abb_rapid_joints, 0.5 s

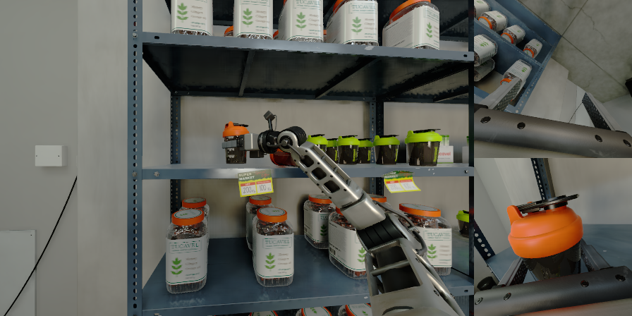R joints 136 87 -86 99 -103 53 18, 466 -489 1363, 100 -5 -3, -5 -100 -1, 79. L joints 142 20 -77 72 -57 106 -134, 359 39 1354, 31 -29 -91, 40 90 -15, 110. Torso joints 374. Camera 98 -69 1320, 65 -76 0, -76 -65 0
T_ROB_R: MoveAbsJ [136.0,87.1,-86.4,99.3,-103.5,53.4,18.2], vmax, fine, tool0;
T_ROB_R: g_MoveTo 78.9;
T_ROB_L: MoveAbsJ [141.6,20.1,-76.8,71.7,-56.5,105.9,-133.6], vmax, fine, tool0;
T_ROB_L: g_MoveTo 110.0;
Set_torso [373.8];

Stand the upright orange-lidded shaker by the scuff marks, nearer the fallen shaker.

T_ROB_R: MoveAbsJ [134.8,88.9,-86.9,101.2,-105.1,52.0,19.5], vmax, fine, tool0;
T_ROB_R: g_MoveTo 68.9;
